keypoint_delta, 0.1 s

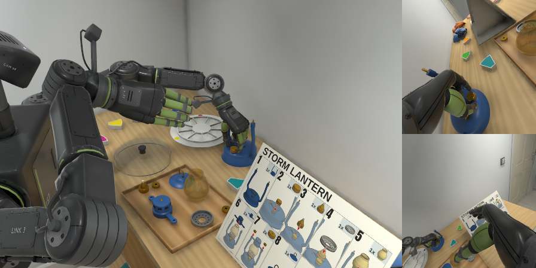R -90 418 806, 29 60 75, 94 -2 -35, 96, tips 15 -12 123, 21 106 124, 4 106 125, -13 107 122, -28 104 102. L 93 805 1210, 0 100 0, -71 0 71, 19, tips 15 -23 124, 16 -70 125, 6 -43 75, -9 -40 65, -21 -39 60. Base. Camera 870, -1 53 85, 100 2 0

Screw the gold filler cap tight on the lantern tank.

R500500500500500500500500500 L500491500497499504504499498t500501500i499499500m500500500r500500500l500500500 B500500500
